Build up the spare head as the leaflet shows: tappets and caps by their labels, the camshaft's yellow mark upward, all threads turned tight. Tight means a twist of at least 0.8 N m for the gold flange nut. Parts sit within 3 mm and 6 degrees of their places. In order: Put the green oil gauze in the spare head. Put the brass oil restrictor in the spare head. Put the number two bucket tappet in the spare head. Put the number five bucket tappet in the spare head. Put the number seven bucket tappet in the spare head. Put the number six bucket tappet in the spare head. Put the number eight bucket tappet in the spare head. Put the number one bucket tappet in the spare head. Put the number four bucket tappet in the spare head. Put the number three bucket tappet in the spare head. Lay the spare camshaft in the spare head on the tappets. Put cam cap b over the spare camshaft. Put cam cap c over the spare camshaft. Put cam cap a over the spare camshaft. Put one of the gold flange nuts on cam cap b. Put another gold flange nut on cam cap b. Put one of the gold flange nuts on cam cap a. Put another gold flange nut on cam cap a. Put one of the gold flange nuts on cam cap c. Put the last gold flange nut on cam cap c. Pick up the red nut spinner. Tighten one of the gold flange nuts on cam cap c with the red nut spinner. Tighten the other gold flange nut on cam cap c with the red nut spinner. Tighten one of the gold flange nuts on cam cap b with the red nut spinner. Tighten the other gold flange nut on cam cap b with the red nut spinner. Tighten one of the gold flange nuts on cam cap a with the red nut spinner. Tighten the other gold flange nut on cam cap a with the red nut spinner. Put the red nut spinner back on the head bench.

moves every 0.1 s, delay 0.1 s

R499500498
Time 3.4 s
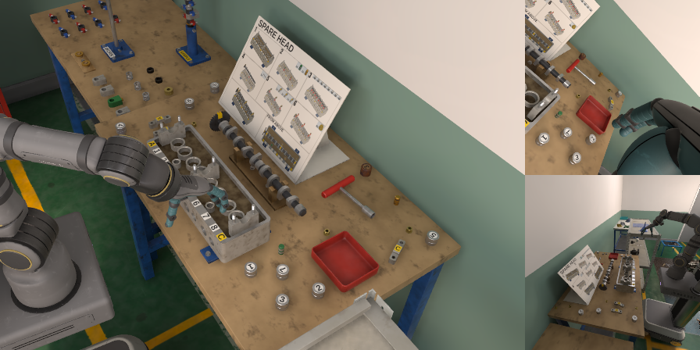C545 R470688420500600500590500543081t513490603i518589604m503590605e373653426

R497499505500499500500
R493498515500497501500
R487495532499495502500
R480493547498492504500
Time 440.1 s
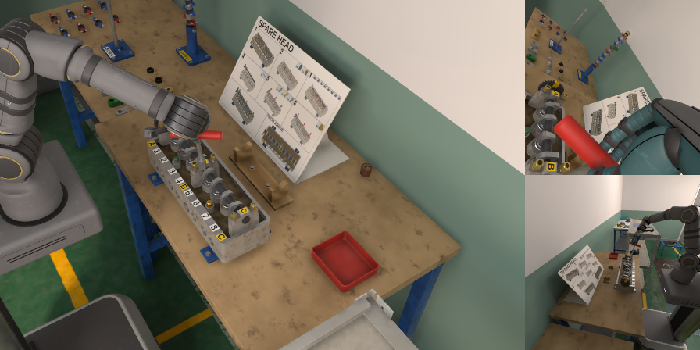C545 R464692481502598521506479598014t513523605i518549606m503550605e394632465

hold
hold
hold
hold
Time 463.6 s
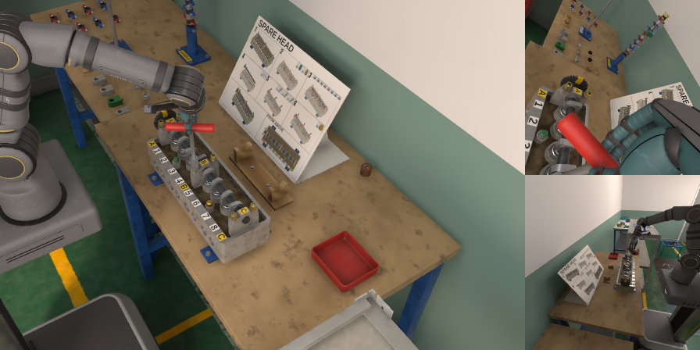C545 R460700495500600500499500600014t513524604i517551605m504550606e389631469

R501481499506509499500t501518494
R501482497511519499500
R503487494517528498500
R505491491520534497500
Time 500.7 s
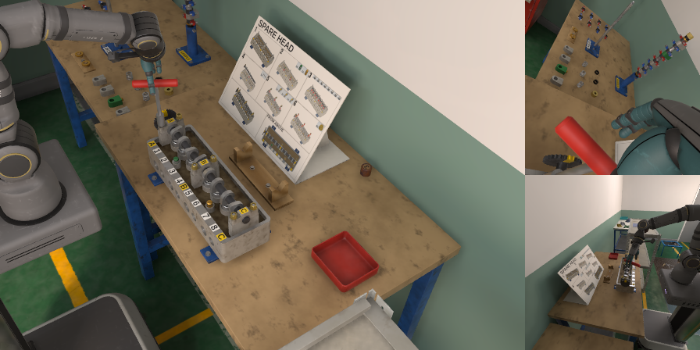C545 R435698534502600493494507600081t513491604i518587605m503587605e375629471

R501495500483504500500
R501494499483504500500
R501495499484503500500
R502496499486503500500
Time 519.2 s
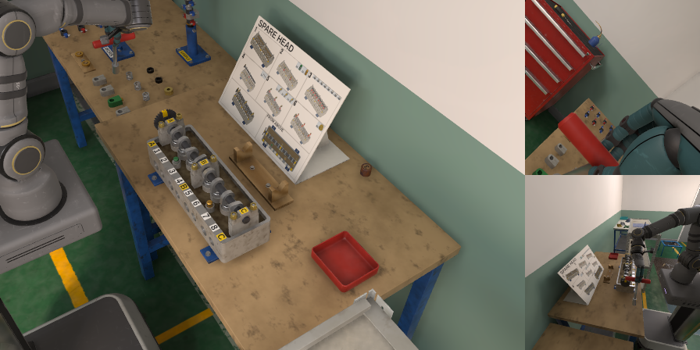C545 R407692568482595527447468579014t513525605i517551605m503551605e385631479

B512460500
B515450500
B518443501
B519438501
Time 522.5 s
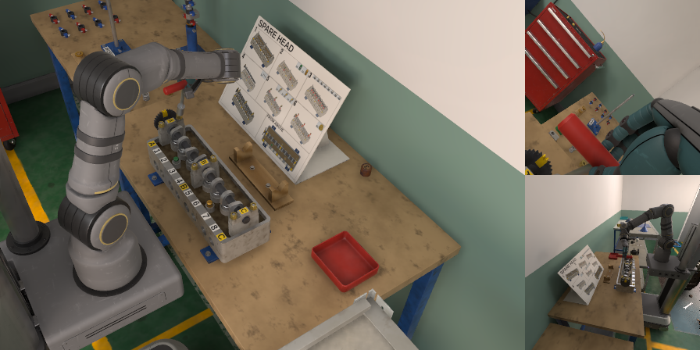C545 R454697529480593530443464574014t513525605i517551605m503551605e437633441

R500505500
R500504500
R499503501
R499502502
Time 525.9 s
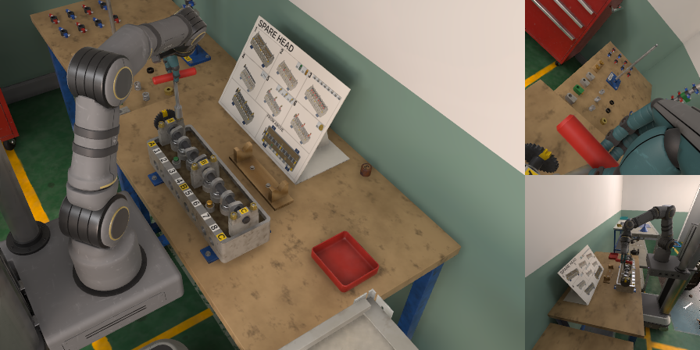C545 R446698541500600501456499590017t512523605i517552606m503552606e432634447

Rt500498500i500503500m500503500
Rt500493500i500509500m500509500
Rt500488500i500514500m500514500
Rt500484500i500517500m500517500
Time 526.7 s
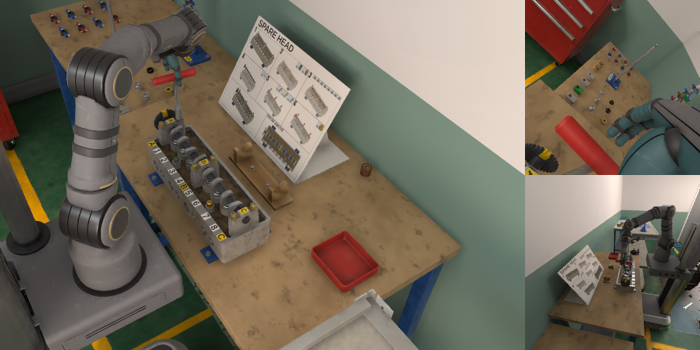C545 R446698541500600501456499590069t513498605i517580605m503580605e432634447

Ri500505500m500505500
hold
hold
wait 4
R500499500498500499500
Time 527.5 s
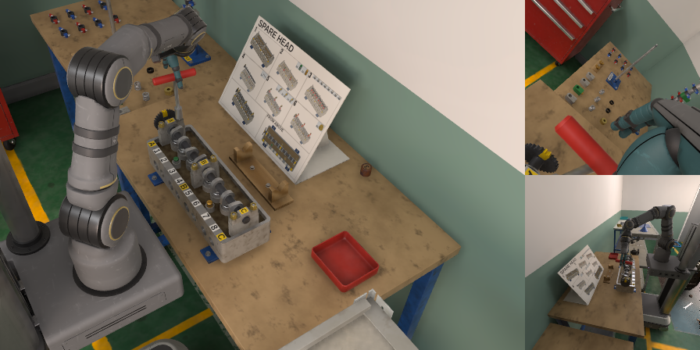C545 R446698541500600501456499590081t513491604i517586605m503587605e432634447

R501498500495501497500
R500497500491502496500
R500496499487503494500
R501495499484504493500
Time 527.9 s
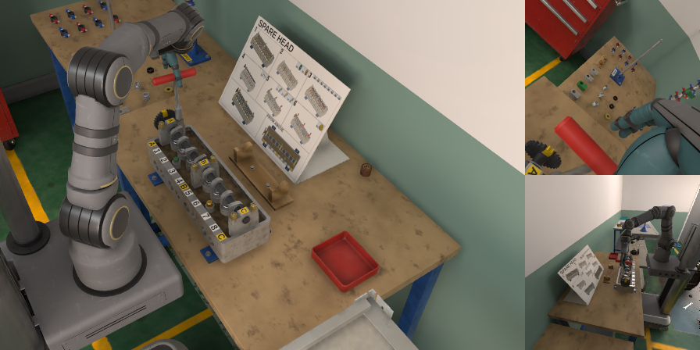C545 R446698541503600495457506590081t513491604i517586605m503587605e432634448

R501494499483504492500
R501494499483504492500
R501495499485504493500
R504496500488502495500
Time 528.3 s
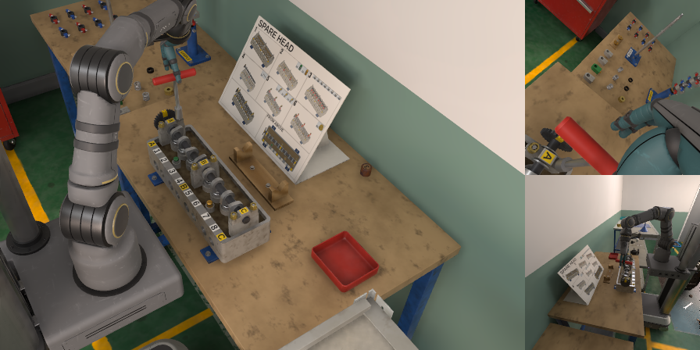C545 R447696540510597477462525589081t513491604i517586605m503587605e431637453

R509498502493501497500
R516499501497499498500
R524499500499498499500
R531499490500497500500
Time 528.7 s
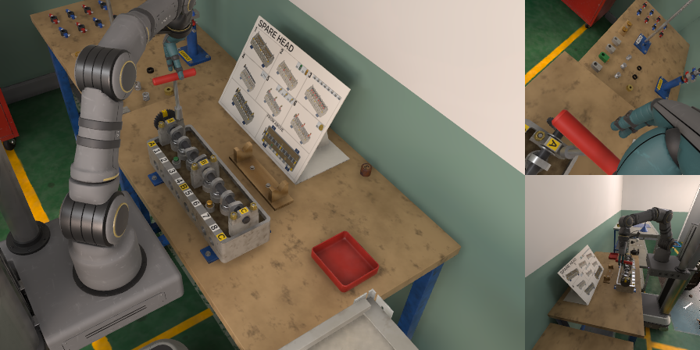C545 R450696540513594469464534587081t513491604i517586605m503587605e432640459

R537499476500496500500
R530500461500495500500
R514499450500494500500
R490500452500494500500
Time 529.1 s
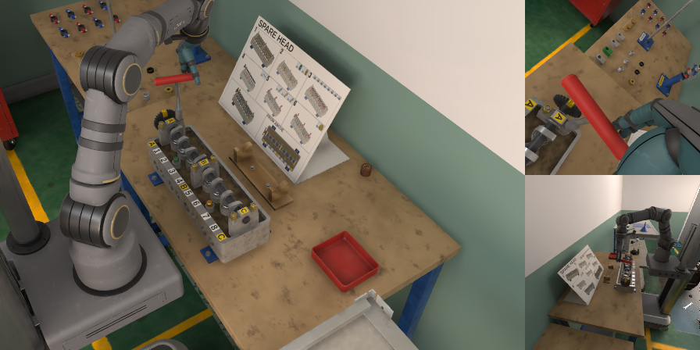C545 R459696533514594469460534585081t513491604i517587605m503587605e434638456

R468500464500493500500
R462500478
R471500490i501502499
hold
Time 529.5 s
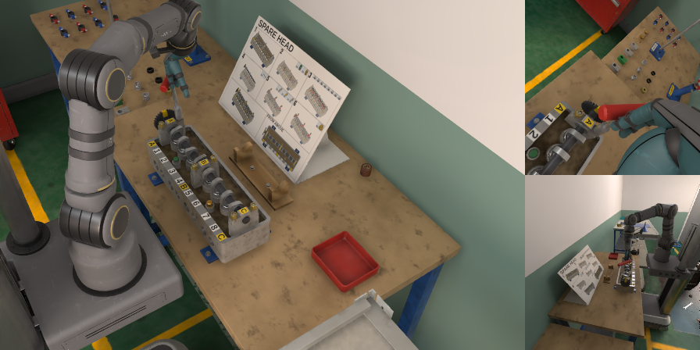C545 R451696522516594471455534583081t513491604i517586605m503587605e430632444

Ri501503499
hold
R500499499i500503499
R501499499500499500500
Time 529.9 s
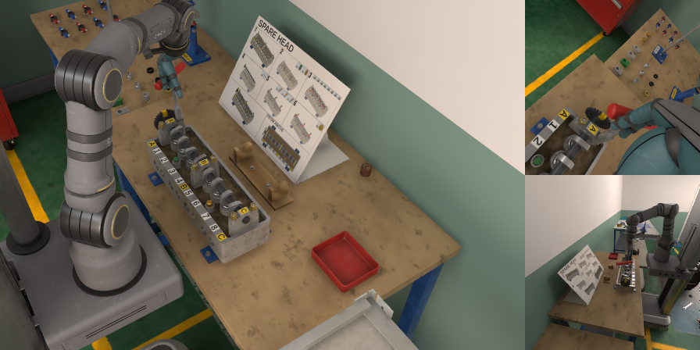C545 R448696521516594470455534582081t513491604i518586605m503587605e429632442

R501499499i500501500
hold
hold
R489500514500498500500
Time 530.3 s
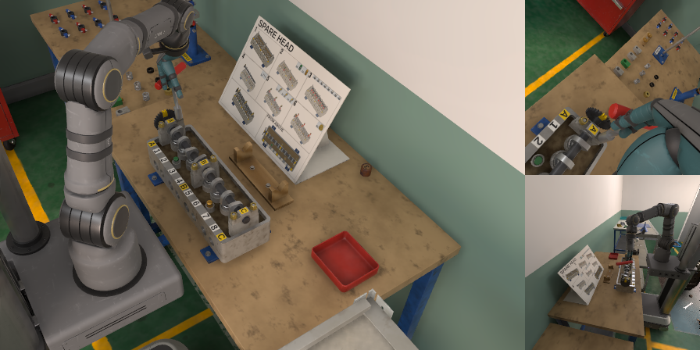C545 R448696521517594470454534582081t513491604i518586605m503587605e429632442

R480500530500496500500i500501500
R484500546500495500500
R500500552500494500500e507525550
R525501544500494501500m500502499
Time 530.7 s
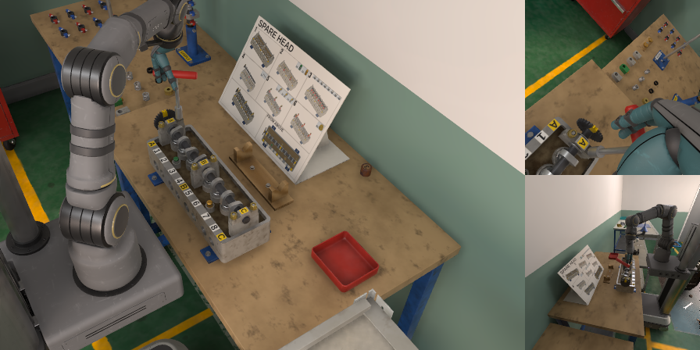C545 R444695531518594471451534580081t513491604i518587605m503586606e430634448

R544501529500494500500
R553501503501494500500
R549500480501494500500m500501500
R531500459501494500500
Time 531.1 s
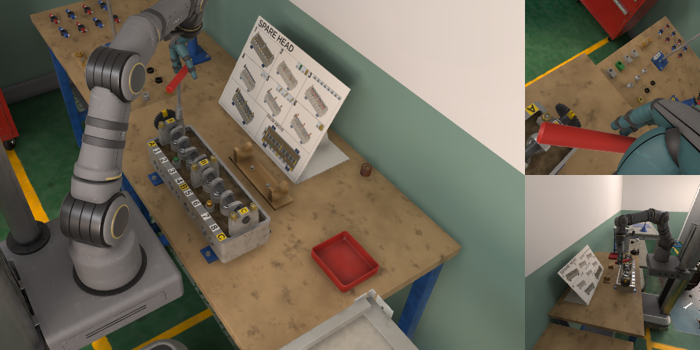C545 R456696539519594472446534577081t513491604i518586605m504589605e435642461

R508499450500494500500
R482499456500494500500m500499500
R462499470500493500500
R453500495500493500500
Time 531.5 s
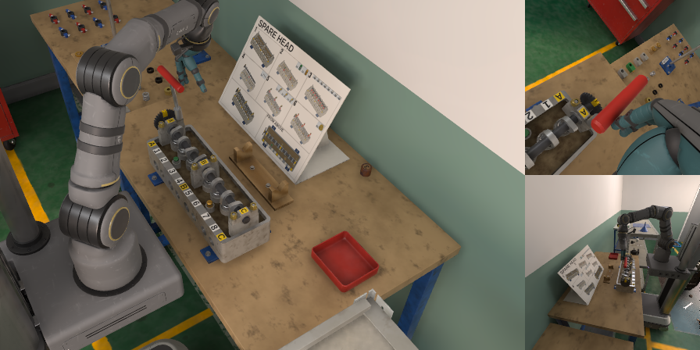C545 R458696525521594474441534573081t513491604i517587605m503588605e435636451

R455500519500493500500
R473500539499494500500
R494501551499494500500
R521501546500494500500m500501500
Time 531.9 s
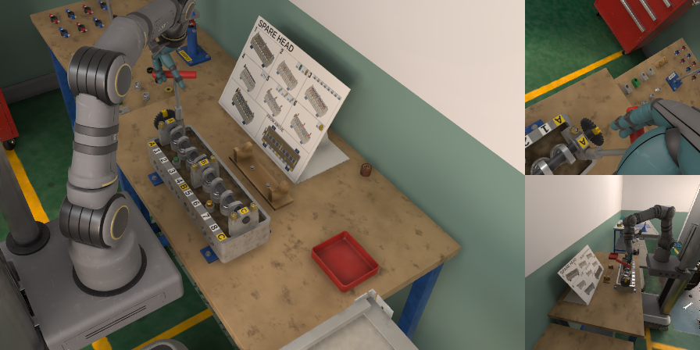C545 R446696533524594475435534568081t513491604i518586605m504587605e432637454

R541501533500494500500
R552501508501494500500
R551500484501494500500
R534500462501494500500m500500501
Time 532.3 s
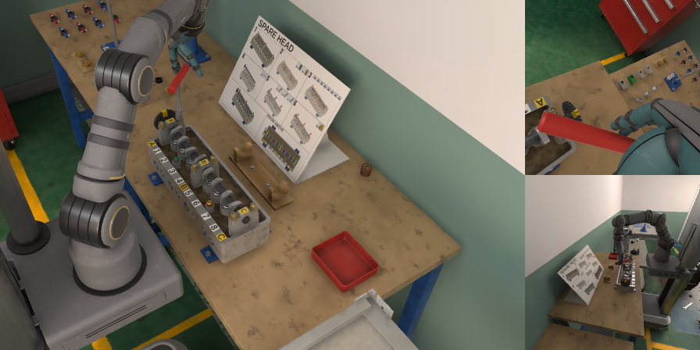C545 R459696540525594477431534563081t513491604i518587605m504588605e439645463

R512499451500494500500
R485499454500494500500
R464499467500493500500m500499500
R454500491500493500500
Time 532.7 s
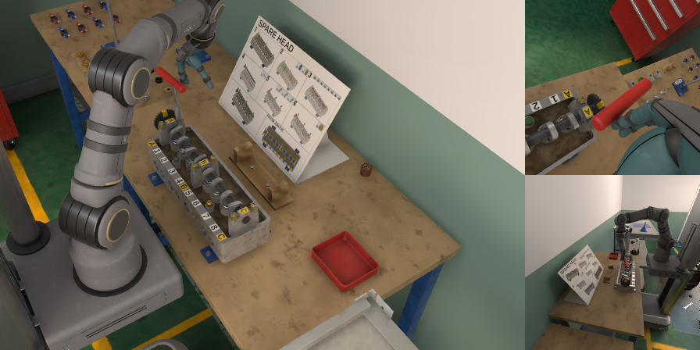C545 R460696527526594479427534560081t513491604i517586605m504588606e438639454

R454500515499493500500
R469500537499494501500e496517531
R489500550499494501500
R516501548500494500500m500502499
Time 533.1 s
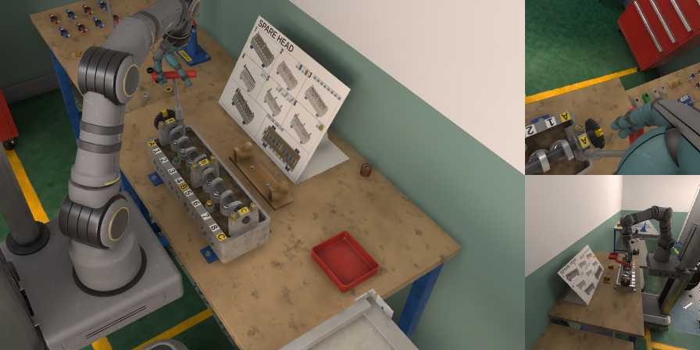C545 R448696532528594480423534554081t513491604i518586605m504586606e434637453

R537501537501494500500
R550501512501494500500
R552501488501494500500
R537500466501494500500
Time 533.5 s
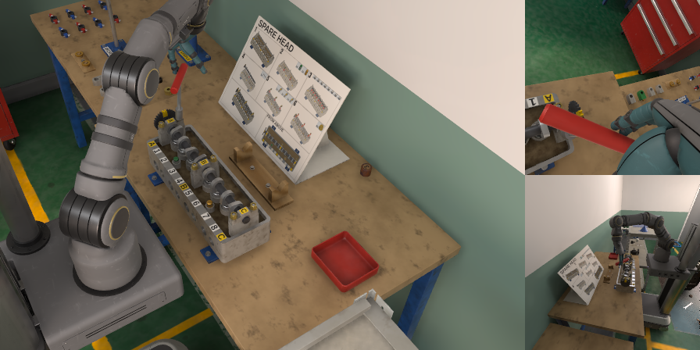C545 R458696542529594482419534549081t513491604i518586605m504589605e439649467

R517499453500494500500
R489499454500494500500m500499500
R467499463500493500500
R454500487500493500500
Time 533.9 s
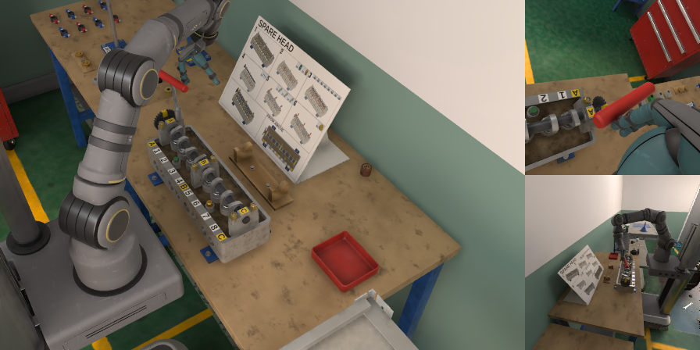C545 R462696530530594485416533544081t513491604i517586605m504588605e441642458

R452500510499493500500
R466500534499494500500
R482500548499494500500m500501500
R498500544
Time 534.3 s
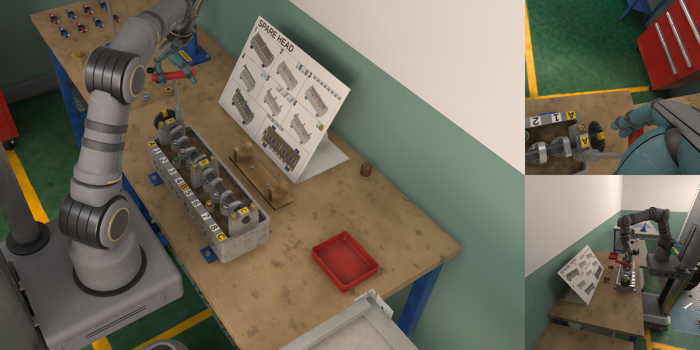C545 R449696533531594486414534537081t513491604i518586605m504587605e436639456

R505502531501497501500
R506505514503498505500
R503508502505499511500
R500513495507500517500m499501501
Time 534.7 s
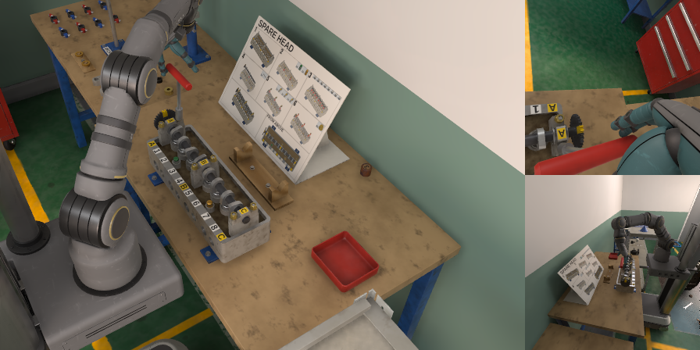C545 R450697543529595488411532534081t513491604i518586605m504588605e439649467

R497516492508500521500m500500501
R496517491508500521500
R496515492507500519500m500499500
R498510494505500514500
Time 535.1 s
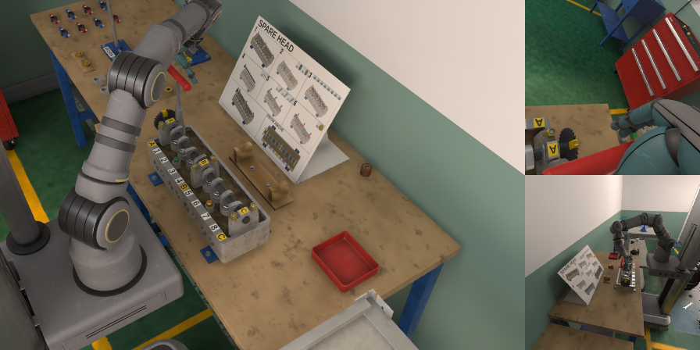C545 R448702541509600497407510536081t513491604i518586605m503588606e443647463

hold
hold
hold
hold
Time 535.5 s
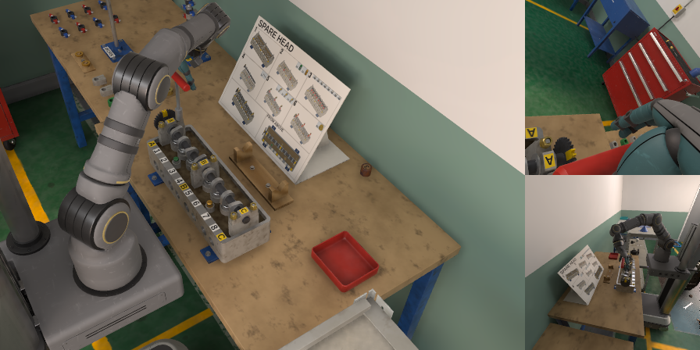C545 R447704541500600500407500536081t513491604i518586605m503587606e445646462

hold
R501500499500514500500
R501500499500529500500
R501499498500546500500
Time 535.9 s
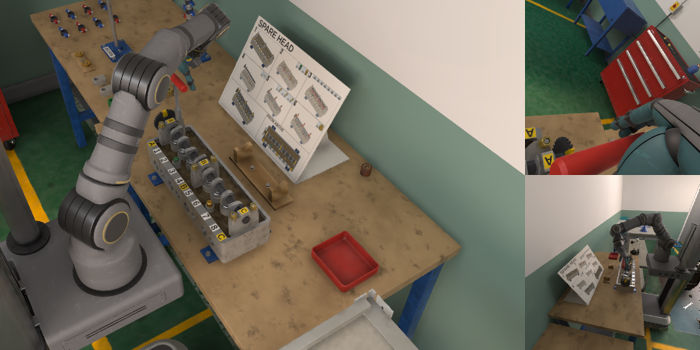C545 R447705541500600500409500541081t513491604i518586605m503587606e445646461

R501499498500557500500
R501499498500564500500
R501499499500566500500
R502498499501557500500
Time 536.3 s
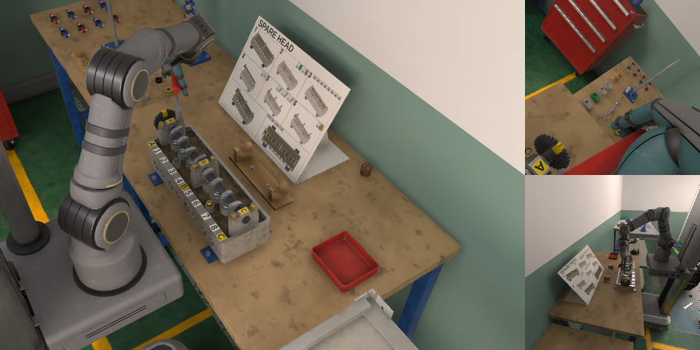C545 R447705541500600499449501586081t513491604i518586605m503587606e438637451

R501498499501545500500
R501498500501535500500
R501499500501531500500
R501499500501529500500
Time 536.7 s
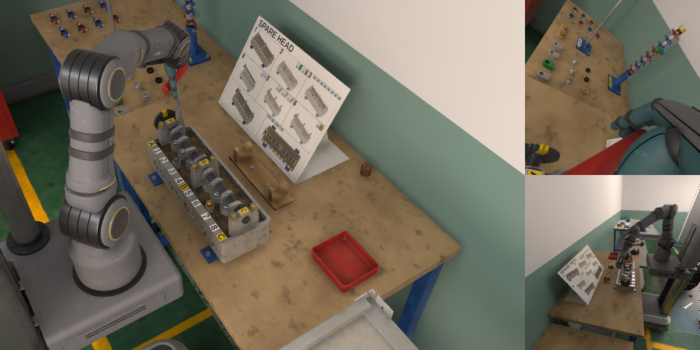C545 R447705540500600500497500600081t513491604i518586605m503587606e430632444

R501499500501529500500
R501499499500529500500
R501499500500529500500
R501499500500529500500
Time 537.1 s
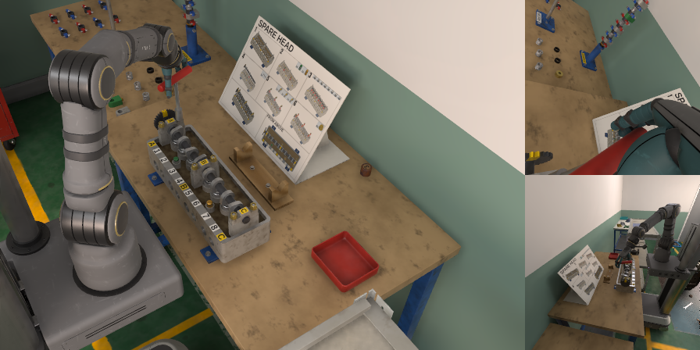C545 R447705540500600500531500595081t511491603i518586605m505588605e426632442

R502499500501530500500t502501501m498499500
R502499499501531500500t504501501m497498500
R502499499501530500500t506502501
R502499499500526500500t506506503i500498501e488503508
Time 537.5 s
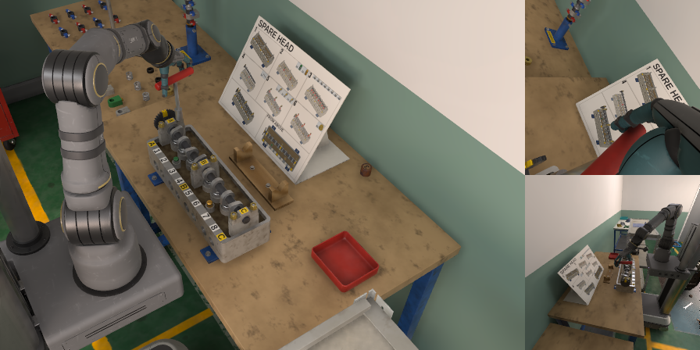C545 R447705541500600500557500582081t506489602i518586605m508593604e423632444

R502499499500520500500t507513504i500493502m495492502
R500499499500516500500t508517505i498491502m498490502
R500499499500514500500t510519505i496490502m499489502
R500500499500513500500t511514505i496494501m500491502
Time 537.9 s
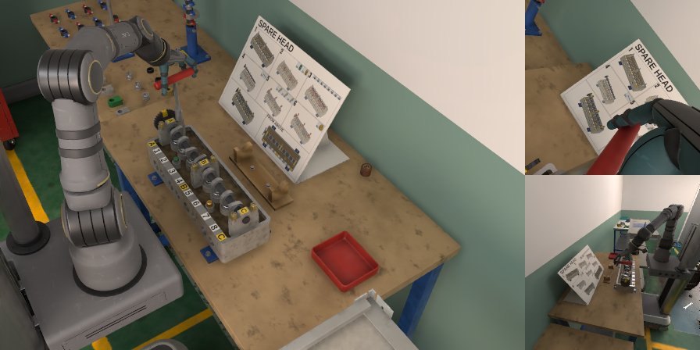C545 R447704541500600500570500571080t500495603i522582607m504593604e420633446

R500500499500513500500t512508504i495497501m499492502
R500500498500513500500t513502503i495500500m499494502
R500500498500514500500t514500503i495502500
R501499499500499500500t515499502i495502499m499494501
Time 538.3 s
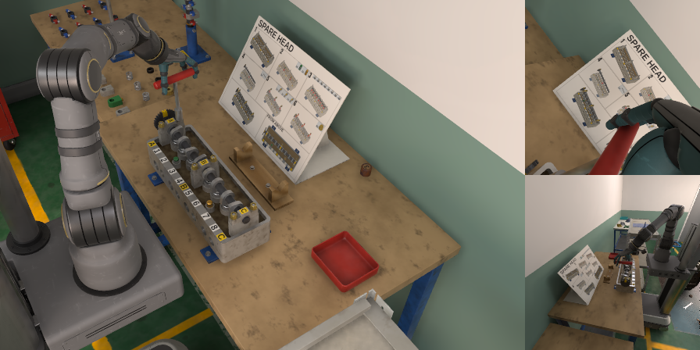C545 R447704541500600500576500565080t497496602i523583606m504593604e420633447

hold
hold
hold
hold
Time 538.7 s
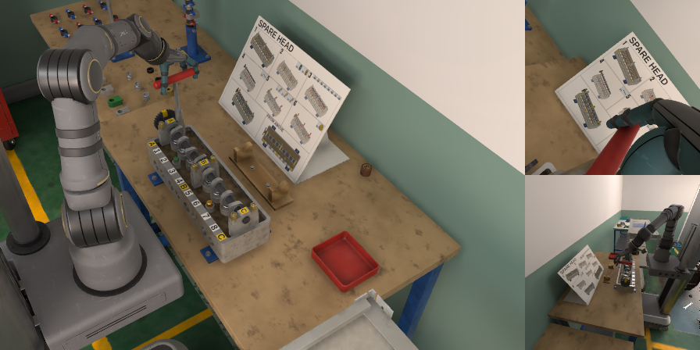C545 R448704541500600500573500569081t501491601i523584606m503592604e420633447

R499499499500504500500t512506503i495499500
R499499499500506500500t512507504m501495501
R499500499500507500500i495498500
R500500499501507500500
hold
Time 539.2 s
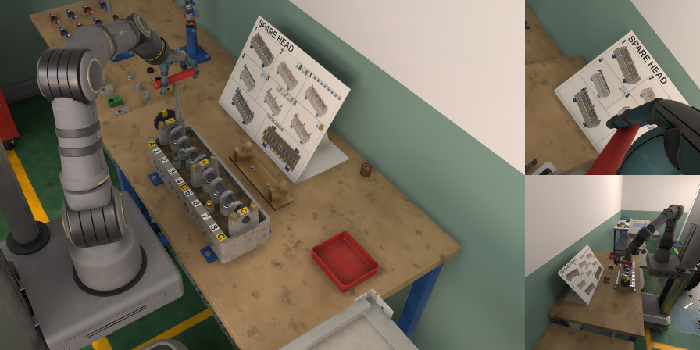C545 R447704541500600499574501567081t499492601i523583606m503592604e420633447

Rt513506504
hold
R500500499500504500500
Rt514502503i494500500
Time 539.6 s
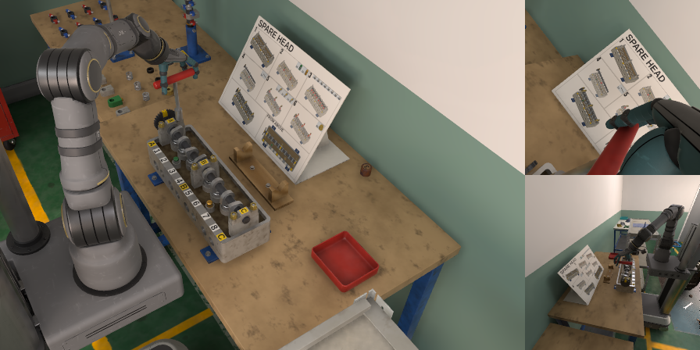C545 R448704541500600500575500566078t498496603i524582606m503591604e420633447

Rt514499502i494502499m500497501
R499499498500502500500t514497502i494503499
R500499498500491500500
R500498498500478501500t514497501i494503499m500497501
R500497498500464501500t513498501
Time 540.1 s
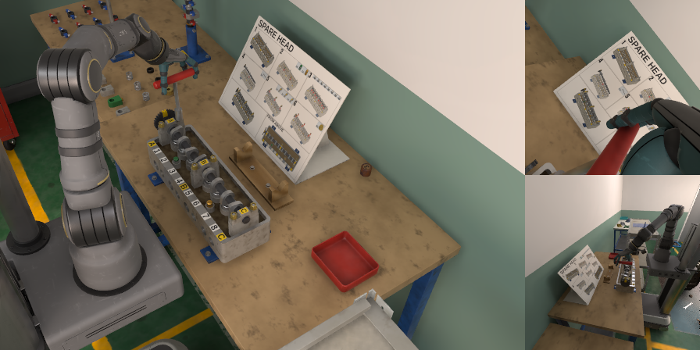C545 R448704541500600500572500570081t501493603i522583606m503592605e420633447

R500496499500454501500t509501502e522495486
R500494499501448500500t505506502i498498500m501495501e526497489
R502491500501445500500t502509503i499497501m501495501e531500493
R503489500502444500500t501499500i500504499m500499500e531503499
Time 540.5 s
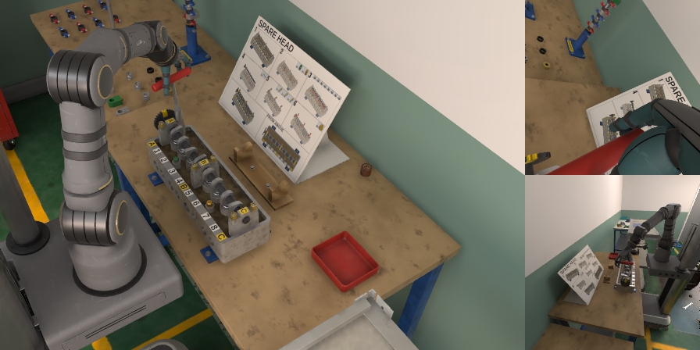C545 R447704540499600498531502595078t512494604i517582606m503588606e425632443

R503489501503456501500
R502492501503472501500
hold
R500498500
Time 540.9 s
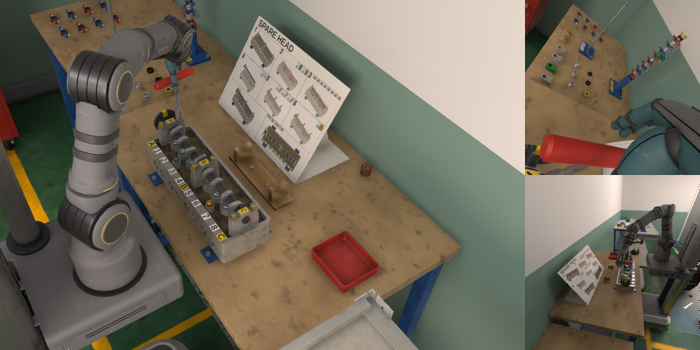C545 R447701540500600500487500599081t513493604i518587605m503588606e433632442

Rt500499500
hold
hold
R500490499t500506501i500495501m500495500
R500481499499501500500t500511501i500489501m500489500
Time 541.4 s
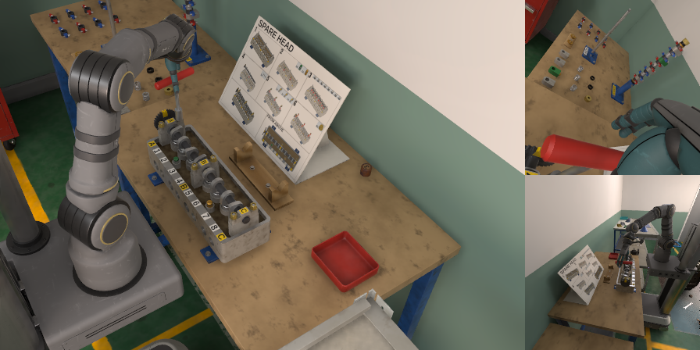C545 R447701541500600500485500599081t513491604i518587605m503588605e434633443

R501475499495508502500i500489500m500489500
R502476498489517504500t500510500i500491499m500489500
R504481499484526505500i500491499m500488500
R505486499480531506500t500503498i500491500m500490500
